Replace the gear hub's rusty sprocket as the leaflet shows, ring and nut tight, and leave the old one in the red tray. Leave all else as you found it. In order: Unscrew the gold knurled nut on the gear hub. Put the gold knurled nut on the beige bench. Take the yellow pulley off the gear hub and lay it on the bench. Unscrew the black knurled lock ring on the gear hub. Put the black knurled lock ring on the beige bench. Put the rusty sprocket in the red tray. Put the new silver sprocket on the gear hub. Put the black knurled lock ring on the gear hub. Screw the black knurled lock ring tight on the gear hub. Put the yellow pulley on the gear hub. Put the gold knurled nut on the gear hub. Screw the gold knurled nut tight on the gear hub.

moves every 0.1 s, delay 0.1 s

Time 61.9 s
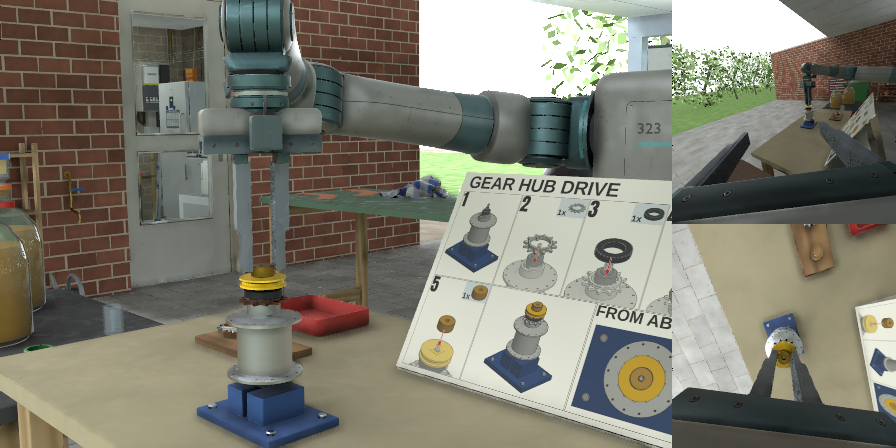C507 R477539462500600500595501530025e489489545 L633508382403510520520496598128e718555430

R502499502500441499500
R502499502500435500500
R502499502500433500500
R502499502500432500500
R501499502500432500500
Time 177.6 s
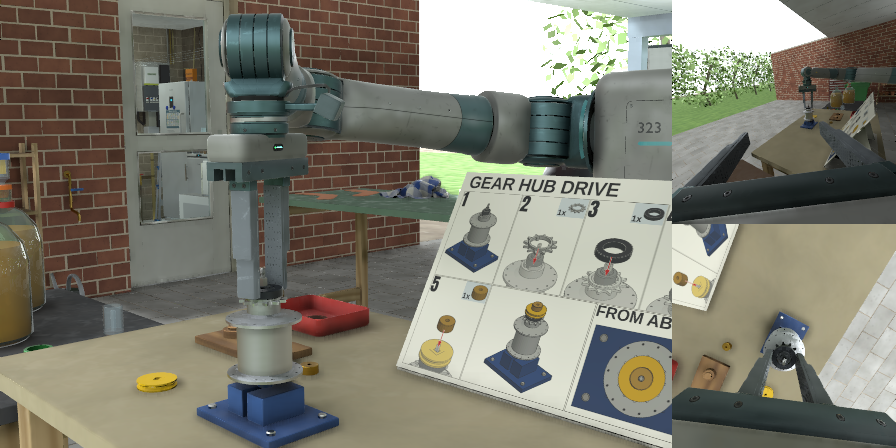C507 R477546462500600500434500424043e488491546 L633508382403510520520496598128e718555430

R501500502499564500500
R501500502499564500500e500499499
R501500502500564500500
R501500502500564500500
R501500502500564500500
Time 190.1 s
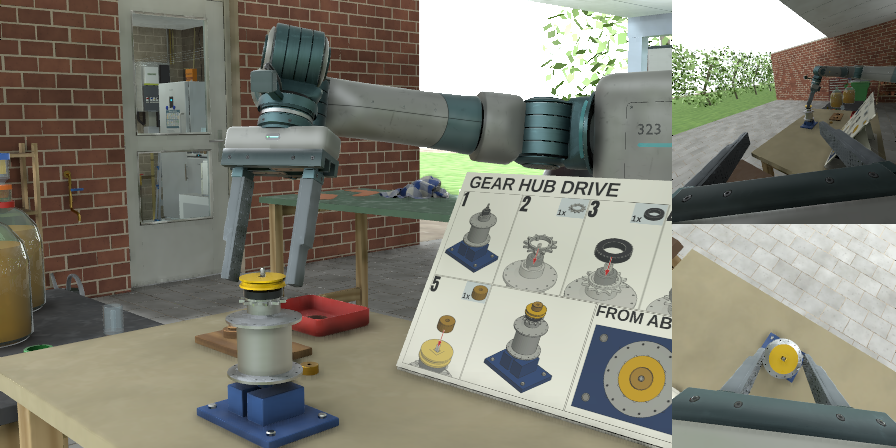C507 R477543461486594469409500541071e483489567 L633508382403510520520496598128e718556430

R501484500
R501475503501498500500
R502468509503494501500
R505471521505489502500
R509479536507484502500
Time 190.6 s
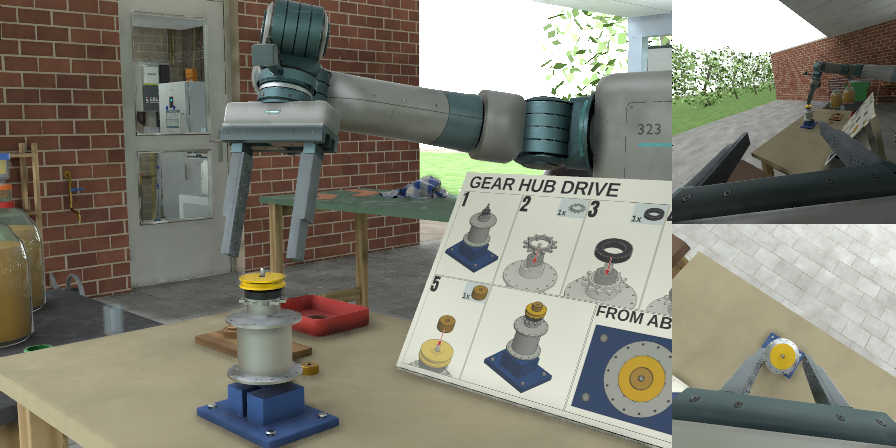C507 R477534463486594470407498537071e483486567 L633508382403510520520496598128e718556430

R512490550508481503496e497495531
R514497560509479503500e497497539
R515504564509478502496
R516512565509478501500
R514524560509478501496
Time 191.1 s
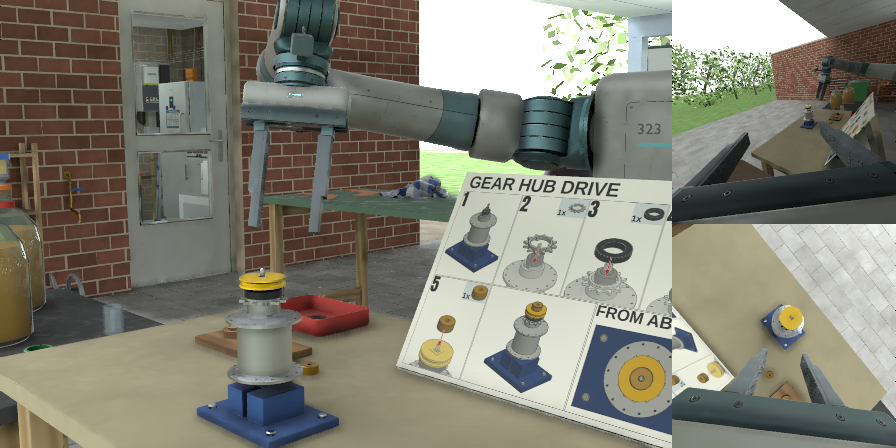C507 R483531485490597478401491508062e482484581 L633508382403510520520496598128e718556430

R512537551509478501500
R509549539509478500496
R506557527509478500500
R504560517509478499496e498519503
R504559509508478499500e498515493
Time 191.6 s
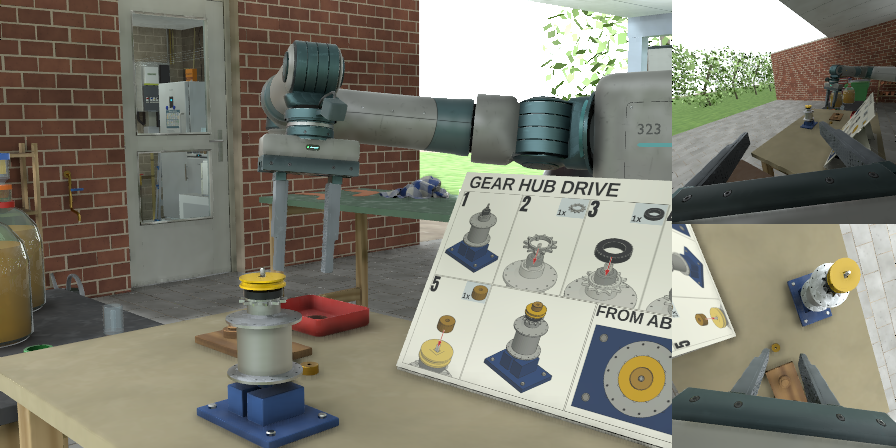C507 R487553504495599489405492470050e482494596 L633508382403510520520496598128e718556430

R503554505508478499500
R504546504507477499500
R503535503506479498500
R502525503505482498500
R501515502503488499500
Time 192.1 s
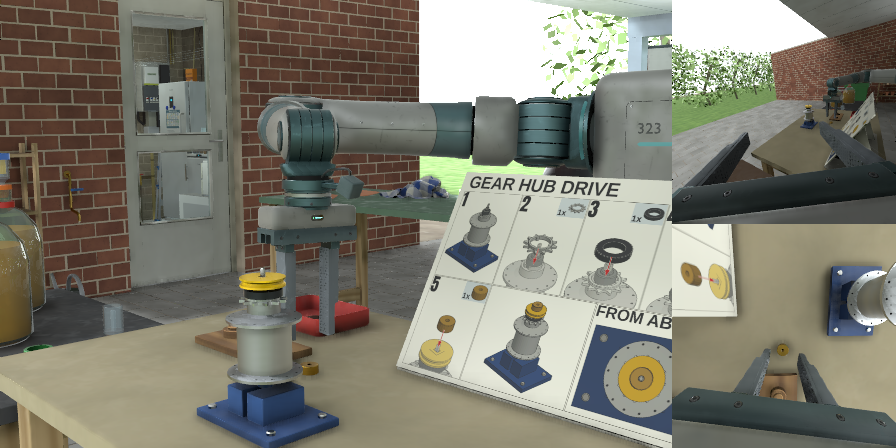C507 R488572505499600499419499441050e481499591 L633508382403510520520496598128e718556430

hold
R500501501501498500500
hold
hold
hold
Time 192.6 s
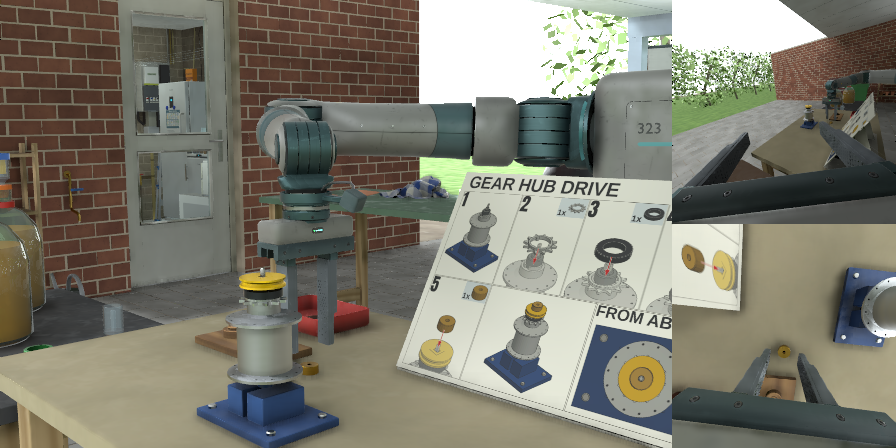C507 R488574505500600500423500436050e481500590 L633508382403510520520496598128e718556430

R500504501
R499510501
R499515501
R500516501499500500500
R500514501
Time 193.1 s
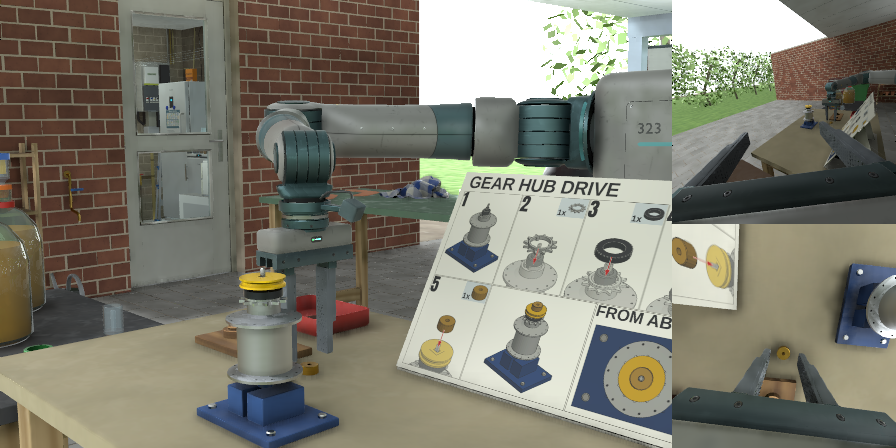C507 R487579505500600500423500436050e481502590 L633508382403510520520496598128e718555430

R500511502
R500507501
R501504501
hold
R501500501
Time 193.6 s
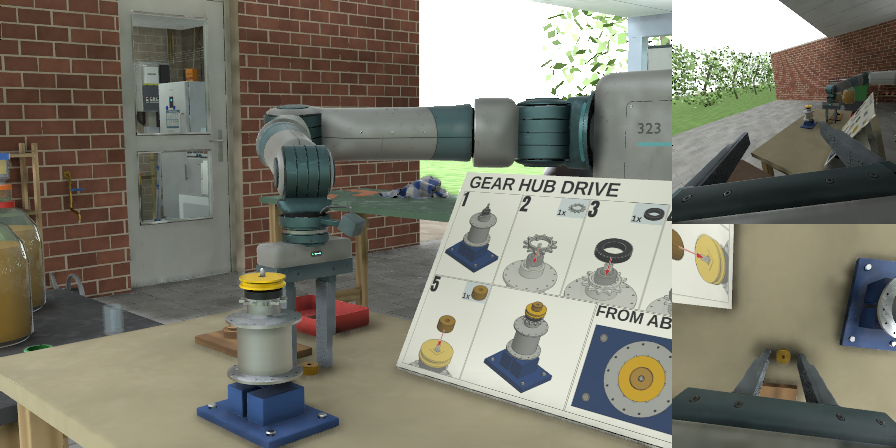C507 R487582505500600500423500436050e481503590 L633508382403510520520496598128e718555430

R501499501500500500460
R500499501500500500460
R500499501500500500462
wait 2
R501497501
R501494501
